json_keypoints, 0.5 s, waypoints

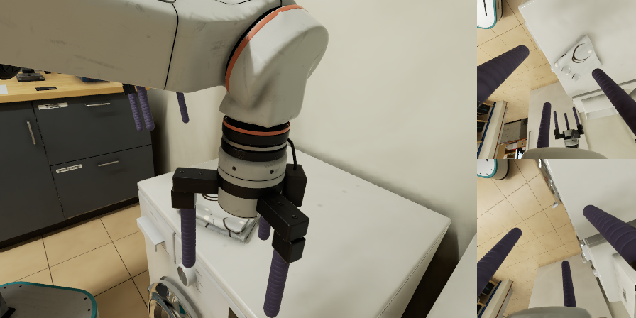R 773 -185 146, -1 0 -100, 43 90 -1, 114. L 546 150 196, 27 -24 -93, 79 62 7, 116. Camera 777 -424 406, -6 90 -44, 99 10 6
{"right": {"points": [774.4, -185.1, 266.5, 744.2, -245.4, 146.9, 801.3, -124.7, 146.1]}, "left": {"points": [513.7, 178.8, 308.3, 599.0, 191.8, 200.8, 492.3, 108.2, 191.8]}}

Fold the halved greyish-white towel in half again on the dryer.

{"done": true}
